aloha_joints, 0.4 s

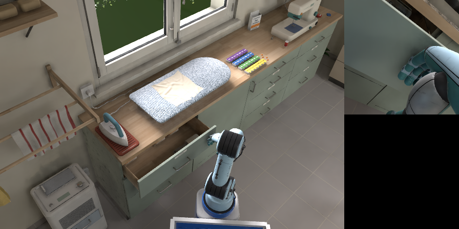R joints 22 -34 44 133 79 40 -127, 584 24 59, 13 10 -99, 77 62 16, 63, tips 17 14 148, 25 97 149, 5 94 149, -15 98 145, -33 100 130. Camera -707 245 1715, 69 3 -72, 6 -100 1
[0.383, -0.597, 0.770, 2.329, 1.376, 0.700, -2.209, 0.56, 0.017, 0.014, 0.148, 0.025, 0.097, 0.149, 0.005, 0.094, 0.149, -0.015, 0.098, 0.145, -0.033, 0.100, 0.130]

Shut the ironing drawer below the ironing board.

[0.194, -0.713, 0.993, 2.217, 1.773, 0.639, -2.361, 0.58, 0.017, 0.014, 0.148, 0.025, 0.097, 0.149, 0.005, 0.099, 0.149, -0.015, 0.097, 0.145, -0.033, 0.101, 0.130]
